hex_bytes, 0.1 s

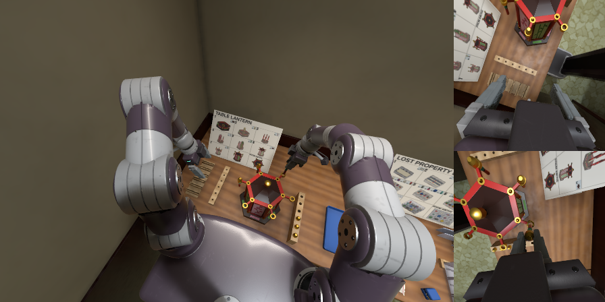R 287 709 431, -16 99 6, 38 0 92, 20. L -98 682 408, 35 93 -7, -19 0 -98, 94. Base. Camera 1814, 0 81 58, 100 0 0

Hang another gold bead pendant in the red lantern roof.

7FB80683F800800800FFF800800800800800800000800800800
